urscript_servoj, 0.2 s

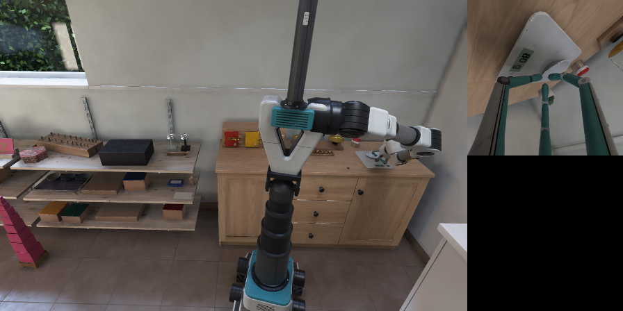R joints 57 63 -95 60 -17 -1 90, 736 -585 364, 77 -7 -63, 61 32 72, 16, tips 0 -14 200, 13 7 200, -12 7 199. Torso joints 375. Base. Camera -864 -4 1166, 85 20 -50, 24 -97 1
servoj([0.9899, 1.0948, -1.6616, 1.0394, -0.2884, -0.0171, 1.5706])
rq_move(232)
set_thumb([0.000, -0.014, 0.200])
set_index([0.013, 0.007, 0.200])
set_middle([-0.012, 0.007, 0.199])
set_torso([0.375])
set_base([0.000, 0.000, 0.0000])

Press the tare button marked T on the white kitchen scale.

servoj([1.1957, 1.1130, -1.9435, 1.0228, -0.3175, 0.0697, 1.5937])
rq_move(243)
set_thumb([0.000, -0.011, 0.200])
set_index([0.011, 0.006, 0.200])
set_middle([-0.010, 0.006, 0.199])
set_base([0.000, 0.000, -0.0001])
